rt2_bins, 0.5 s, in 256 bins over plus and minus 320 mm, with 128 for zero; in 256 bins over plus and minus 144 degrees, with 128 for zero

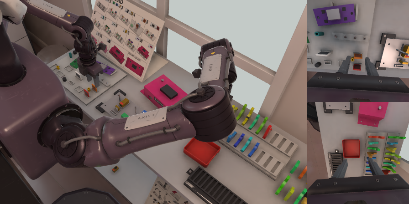R 524 -310 203, 0 0 -100, 99 13 0, 60. L 406 228 65, 0 0 -100, 1 -100 0, 42. Base. Camera -73 -594 1038, 46 44 -77, 69 -73 0

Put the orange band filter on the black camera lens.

0 128 128 128 128 128 128 115 127 128 121 128 128 128 158 128 128 128
